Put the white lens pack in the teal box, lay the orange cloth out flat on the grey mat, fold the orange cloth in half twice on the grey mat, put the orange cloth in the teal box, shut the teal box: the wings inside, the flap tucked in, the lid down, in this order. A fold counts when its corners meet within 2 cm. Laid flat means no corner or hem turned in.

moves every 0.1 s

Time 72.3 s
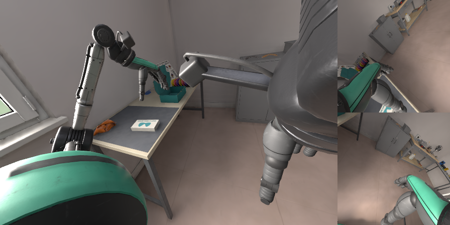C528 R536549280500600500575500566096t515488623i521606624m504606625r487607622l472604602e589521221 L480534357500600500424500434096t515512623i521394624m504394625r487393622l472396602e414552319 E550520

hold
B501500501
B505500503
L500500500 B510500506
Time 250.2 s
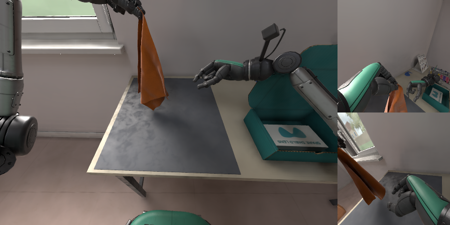C547 R526558338418554481477500597012t515527624i515566625m506543575r490540566l479539560e610566255 L481511342577561483456531416000t513457625i517449626m507455563r490457556l478459551e408555283 E503534

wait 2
R501505502
R501503501499500500500
R501500501499501499500
R500496500499501498500
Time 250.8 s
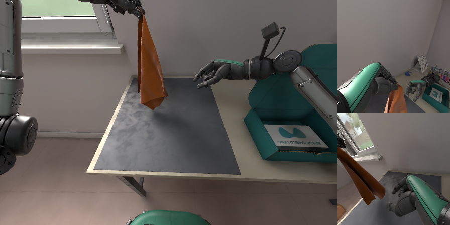C548 R525558338418555481478501598012t515527624i515566625m506543575r490540566l479539560e610565255 L481511342577561483456531416000t513457625i517449626m507455563r490457556l478459551e408555283 E503534

R498493499500500497500
R496492498501500496500
R493493497501500496500
R492495497501500496500
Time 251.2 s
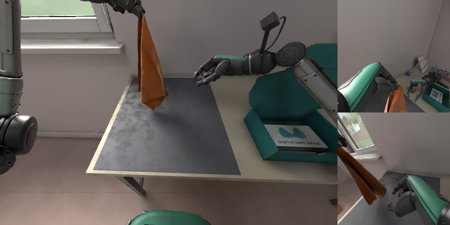C548 R524555337421559482478501598012t515527624i515566625m506543575r490540566l479539560e609563257 L481511342577561483456531416000t513457625i517449626m507455563r490457556l478459551e408555283 E503534

R491495497501500495500
R491495496501500495500e500492506
R490496496501500496500
R490498496501500497500
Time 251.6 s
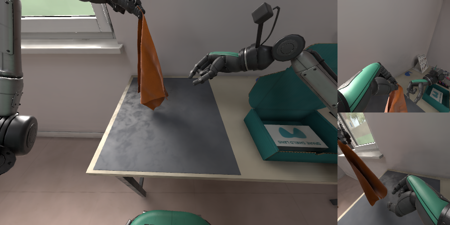C548 R520553335426564483478501598012t515527624i515566625m506543575r490540566l479539560e609560260 L481511342577561483456531416000t513457625i517449626m507455563r490457556l478459551e408555282 E503534

R490500496501500497500
R490500496
R490500495500500498500
R491500495500500498500
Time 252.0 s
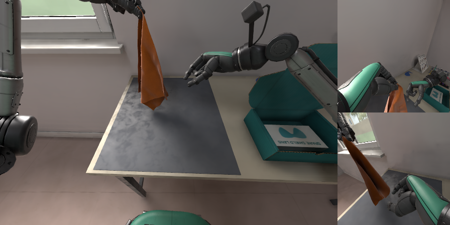C548 R516553334428567483478501598012t515527624i515566625m506543575r490540566l479539560e607560261 L481511342577561483456531416000t513457625i517449626m507455563r490457556l478459551e408555282 E503534

R491500496501500498500
R493501496
R495501497500500499500
R497501498
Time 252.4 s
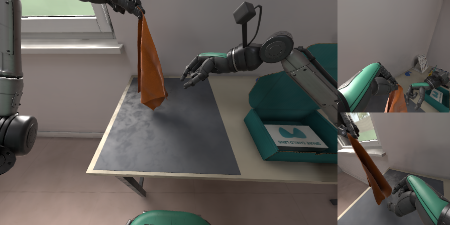C548 R513554332429569484478501598012t515527624i515566625m506543575r490540566l479539560e607560263 L481511342577561483456531416000t513457625i517449626m507455563r490457556l478459551e408555282 E503534

R498500499
hold
hold
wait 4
Re503494500
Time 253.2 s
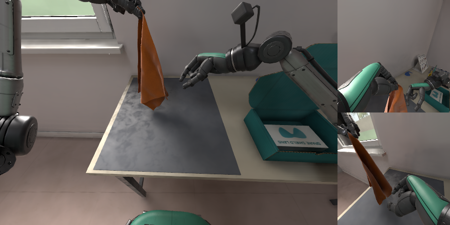C548 R512554332430569484478501598012t515527624i515566625m506543575r490540566l479539560e606560263 L481511342577561483456531416000t513457625i517449626m507455563r490457556l478459551e408555282 E503534

Re508485499
Re511478498
Re511477498
Re510477498
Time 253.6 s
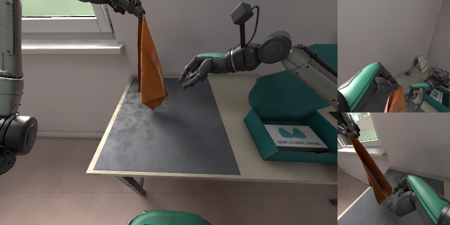C548 R512554332430569484478501598012t515527624i515566625m506543575r490540566l479539560e610552262 L481511342577561483456531416000t513457625i517449626m507455563r490457556l478459551e408555283 E503534

Re507482498
hold
hold
hold
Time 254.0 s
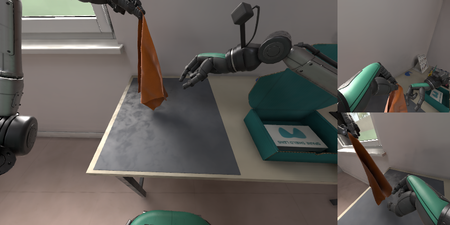C548 R512554332430569484478501598012t515527624i515566625m506543575r490540566l479539560e612547262 L481511342577561483456531416000t513457625i517449626m507455563r490457556l478459551e408555282 E503534

hold
R500500496500503499500t500498500i500502500
R499501492500505500500
R499502488500508500500
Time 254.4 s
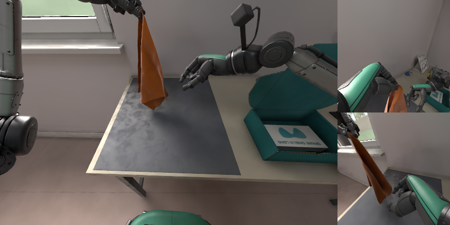C548 R512554330429569487484501599015t515526624i515568625m506543575r490540566l479539560e613547260 L481511342577561483456531416000t513457625i517449626m507455563r490457556l478459551e408555282 E503534

R498503485500511500500
R497504483500514500500
R495505483500516500500
R493504485501517500500
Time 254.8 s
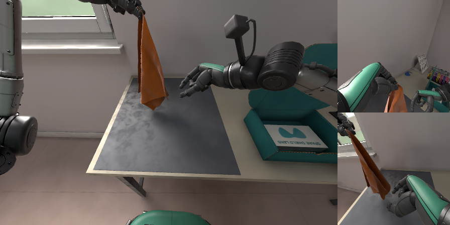C548 R510556324428569504506501600015t515526624i515568625m506543575r490540566l479539560e616547257 L481511342577561483456531416000t513457625i517449626m507455563r490457556l478459551e408555283 E503534

R491504487500517500500
R490505490500516501500
R490507493500516501500
R490507495500517500500e482507520
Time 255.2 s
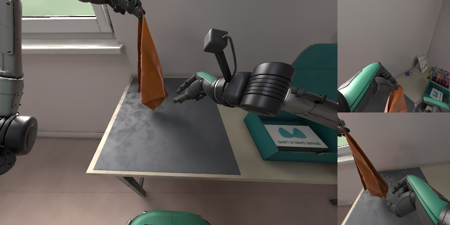C548 R506559320430568522530501595015t515525624i515568625m506543575r490540566l479539560e612550261 L481511342577561483456531416000t513457625i517449626m507455563r490457556l478459551e408555282 E503534

R489507497500517500500
R485508501501515501500
R482510504501514501500
R484510506501513500500
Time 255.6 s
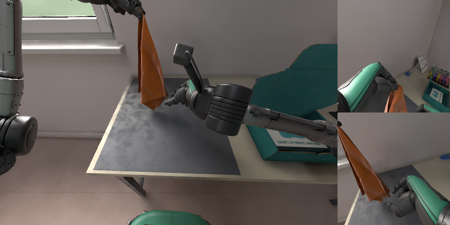C548 R500563322436567538551500586015t515525624i515568625m506543575r490540566l479539560e600555271 L481511342577561483456531416000t513457625i517449626m507455563r490457556l478459551e408555282 E503534

R488509509500510500500
R493506511500506500500
R498504512
R500502511e500497502
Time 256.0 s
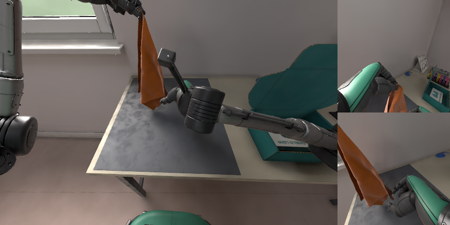C548 R498565327439567543558500582015t515525624i515568625m506543575r490540566l479539560e593557275 L481511342577561483456531416000t513457625i517449626m507455563r490457556l478459551e408555282 E503534

R500501509
R500500505
hold
hold
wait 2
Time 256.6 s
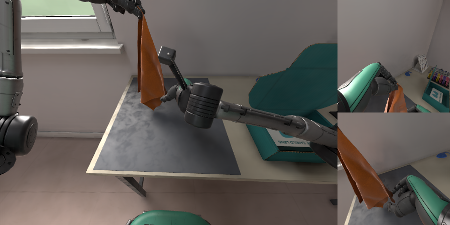C548 R498565329439567543557500582015t515525624i515568625m506543575r490540566l479539560e593556276 L481511342577561483456531416000t513457625i517449626m507455563r490457556l478459551e408555282 E503534

hold
hold
hold
hold
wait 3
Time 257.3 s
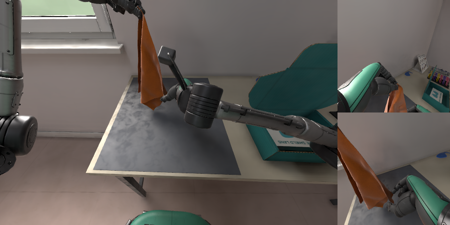C548 R498565329439567543557500582015t515525624i515568625m506543575r490540566l479539560e593556276 L481511342577561483456531416000t513457625i517449626m507455563r490457556l478459551e408555282 E503534

hold
hold
hold
hold
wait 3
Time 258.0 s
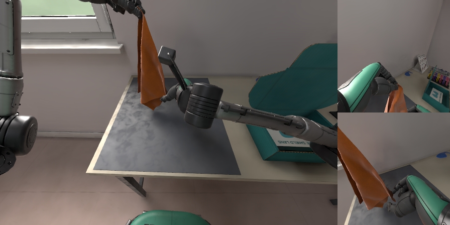C548 R498565329439567543557500582015t515525624i515568625m506543575r490540566l479539560e593556276 L481511342577561483456531416000t513457625i517449626m507455563r490457556l478459551e408555282 E503534

hold
hold
hold
hold
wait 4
